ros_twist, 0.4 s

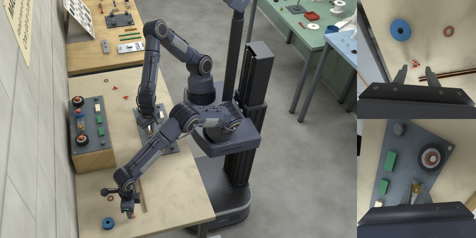R 389 37 40, 0 0 -100, 88 47 0, 23. L 552 445 42, 0 0 -100, -28 -96 0, 48. Camera 551 1184 1304, -18 -68 -71, -97 26 0

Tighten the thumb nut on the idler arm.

right_twist: {linear: {x: 0.000, y: -0.001, z: 0.000}, angular: {x: 0.01, y: 0.01, z: -1.97}}
right_gripper: {position: 0.000}
left_twist: {linear: {x: 0.000, y: 0.000, z: 0.000}, angular: {x: 0.00, y: 0.00, z: 0.00}}
left_gripper: {position: 0.048}
